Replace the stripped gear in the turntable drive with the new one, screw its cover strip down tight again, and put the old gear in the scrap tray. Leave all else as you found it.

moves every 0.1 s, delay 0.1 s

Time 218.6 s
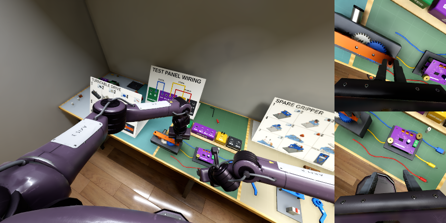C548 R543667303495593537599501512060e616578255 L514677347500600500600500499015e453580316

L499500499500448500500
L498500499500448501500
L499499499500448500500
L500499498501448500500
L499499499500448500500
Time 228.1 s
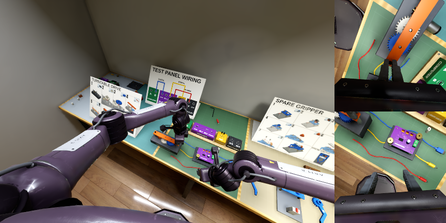C548 R543667303495593537599501512060e616577255 L514677347500600499517501598007e452589312

L499499500501553500500
L499499500500553500500e504487505
L499499500500554500500
L499499500500554500500
L499499500500554499500
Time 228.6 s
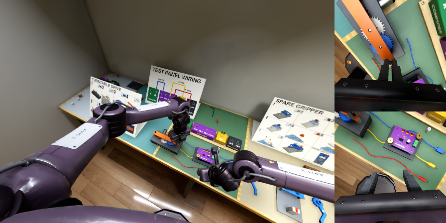C548 R543667303495593537599501512060e616577255 L514677347499600500594501535007e453582315

L499499500500554499500
L500499500501554499500
L500499500501553499500
L500499500500553499500e508485504
L500499500500554500500
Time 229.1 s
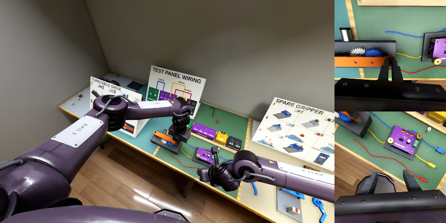C548 R543667303495593537599501512060e616577255 L514677347500600499578500437007e454576317

L500499500501554500500
L500499500501554499500
L500499500500554499500
L501499500500554499500
L501499499500554500500
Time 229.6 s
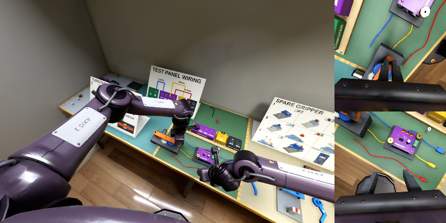C548 R543667303495593537599501512060e616577255 L514677347500600500485500401007e457568319

L501499499500554500500
L500499499500554499500
L500499499500550499500
L499499500500531500500
hold
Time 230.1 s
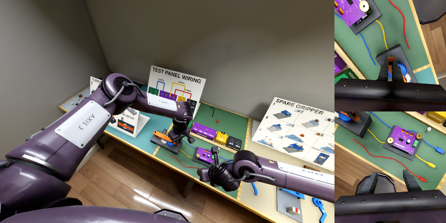C548 R543667303495593537599501512060e616577255 L514677347499600500410499456007e462560319

L500499500501501499500
hold
hold
L500499500500500500510
L499499500500500500507
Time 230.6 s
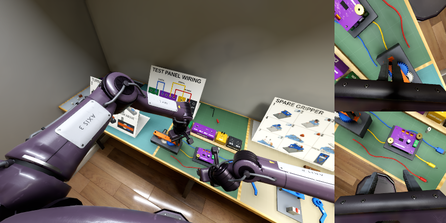C548 R543667303495593537599501512060e616577255 L514677347500600500409500459007e463559319

hold
hold
L499499499
hold
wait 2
L499497499500486500500
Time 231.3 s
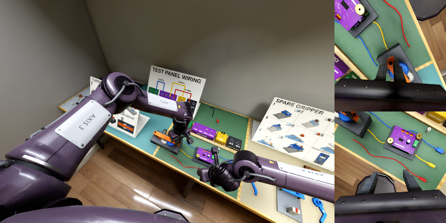C548 R543667303495593537599501512060e616577255 L514677347500600500409500459014e463559319

L499495499500471500500
L498493499500459500500
L498492499500452500500
L498492499500454500500
L498493499500458500500
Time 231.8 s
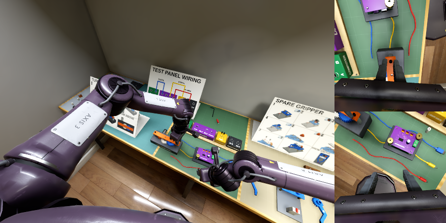C548 R543667303495593537599501512060e616577255 L514674347500600500447500415014e459562319

L496493500500455500500
L494492501500448500500
L493492502500445500500
L491492504500444501500
L488493505500444501500
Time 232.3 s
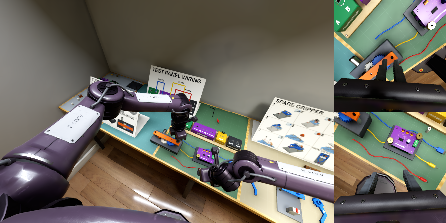C548 R543667303495593537599501512060e616577255 L512670348500600500537500407014e452567320

L487494505501444500520
L485494506501444500500
L484495506500444500500
L482495507500444500500
L481496509500444500500
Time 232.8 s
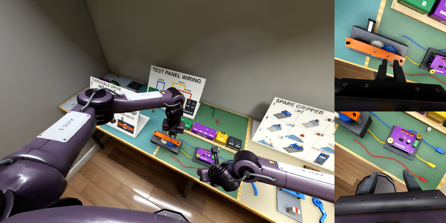C548 R543667303495593537599501512060e616577255 L505667351500600500599500489014e444572319

L481497509500444500500e491504499
L481498509500444500500e492498500
L481498509500444500500e491500499
L481499508500444500500e493500500
L482500507500444501500e495501499
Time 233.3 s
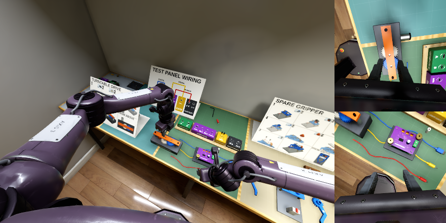C548 R543667303495593537599501512060e616577255 L495666357500600500557500582034e436574318

L483499508500444501500e496501499
L485501506500444500500e496502499
L486501506500444500500e497502499
L486501506500444500500e499501500
L488501505500444500500e498504498
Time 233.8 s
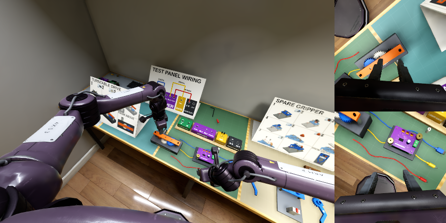C548 R543667303495593537599501512060e616577255 L486666362500600500454500589034e432575317

L490502504500444500500e499508497
L490504503500444500500
L492504503500445501500
L494504501500446501500
L496504500501452500500
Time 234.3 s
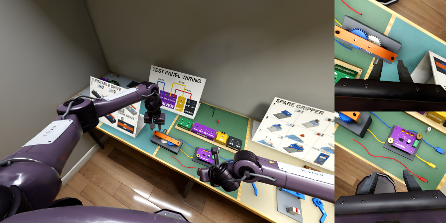C548 R543667303495593537599501512060e616577255 L481668365500600500400500501034e430579315

L496504500501462500500
L498502499500479500500
hold
L500499499
L500499499500500500500
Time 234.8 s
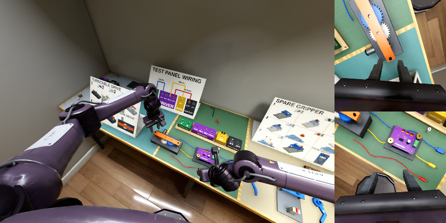C548 R543667303495593537599501512060e616577255 L480670365500600500415499447034e430583314

hold
L500500499500500500480
L499504498501499500500
L499508498501497499500
L499509498500497499500
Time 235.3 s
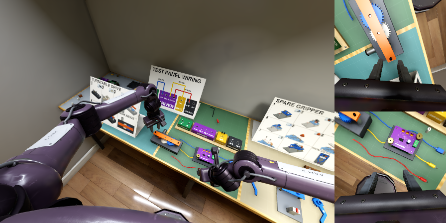C548 R543667303495593537599501512060e616577255 L480671365500600500416500446028e430583314

L499508498500497500500
L500507498
L500505499
L500503499
L500502498
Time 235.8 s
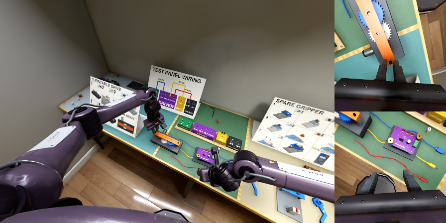C548 R543667303495593537599501512060e616577255 L480676365500600500418500443014e431585313

hold
hold
L499499499500500500486
hold
hold
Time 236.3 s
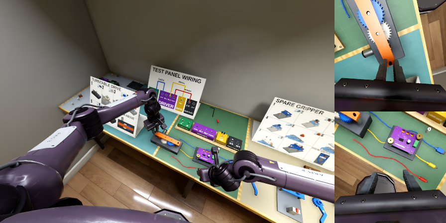C548 R543667303495593537599501512060e616577255 L480676365500600500418500443014e432585313

hold
hold
hold
L500499499501503500500
L500499499501523499500
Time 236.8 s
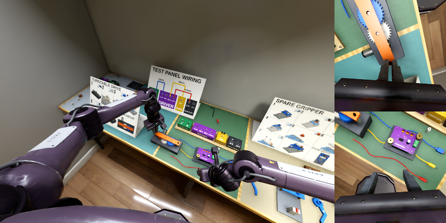C548 R543667303495593537599501512060e616577255 L480676365500600500418500443007e432585313

L500499499500544499500e502489505
L500500499500553500500
L500500499500554501500
L500500499500553501500
L500500499500552500500
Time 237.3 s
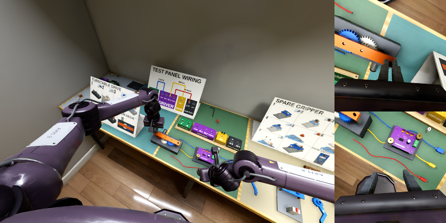C548 R543667303495593537599501512060e616577255 L480677365500600500403500526007e432581315

L500500499500551500500
L500500499501551500500e504488505
L500500499501551500500
L500500499500551500500
L500500499500551500500
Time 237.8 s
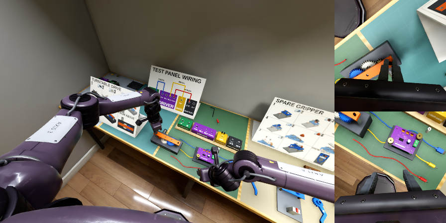C548 R543667303495593537599501512060e616577255 L480676365500600500469500595007e432575317

L500500499500551500500
L500500499500552500500
L500500499501552500500e507488504
L500500499501551500500
L500500499500551500500
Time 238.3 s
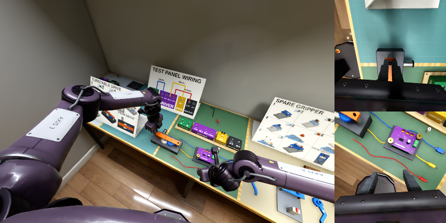C548 R543667303495593537599501512060e616577255 L480676365500600500563500578007e434569319

L500500499500551500500
L500500499500551500500
L500500499500551500500
L500500499500551499500e505498501
L500500499500552499500e503501500
